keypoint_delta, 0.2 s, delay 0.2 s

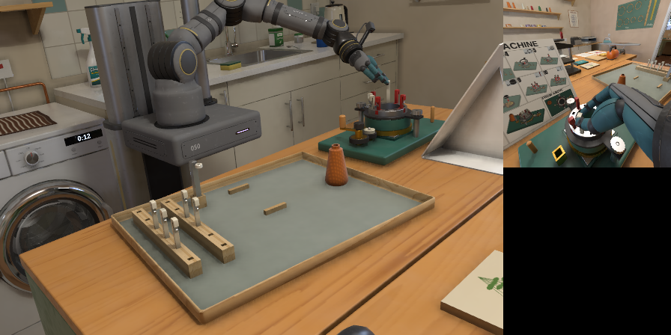R 329 252 1196, 69 67 -26, -34 0 -94, 2, tips 13 28 104, 14 49 105, 6 37 55. Base. Camera 1264, -3 36 93, 100 9 0

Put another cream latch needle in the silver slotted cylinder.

R499523499499499496503499504t500504499i501496499m500500500 B500500500
